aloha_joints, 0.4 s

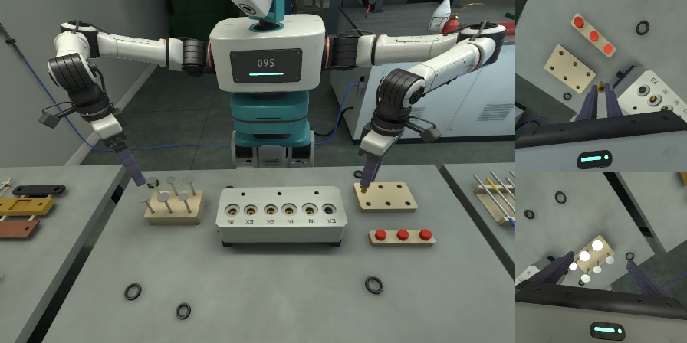R joints 135 64 -125 105 -71 92 -100, 419 -356 227, 0 0 -100, -71 -71 0, 128. L joints 113 63 -106 118 -79 89 -76, 392 280 166, -1 1 -100, 78 -63 -1, 17. Torso joints 346. Base. Camera 861 58 664, -70 -11 -71, -9 99 -7
[1.971, 1.093, -1.858, 2.054, -1.376, 1.560, -1.318, 0.14, 2.359, 1.121, -2.181, 1.829, -1.233, 1.608, -1.745, 1.00, 0.346, 0.000, 0.000, 0.000]

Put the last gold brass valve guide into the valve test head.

[1.928, 0.782, -1.790, 1.830, -1.317, 1.544, -1.235, 0.00, 2.358, 1.122, -2.181, 1.829, -1.232, 1.608, -1.746, 1.00, 0.346, 0.000, 0.000, 0.000]
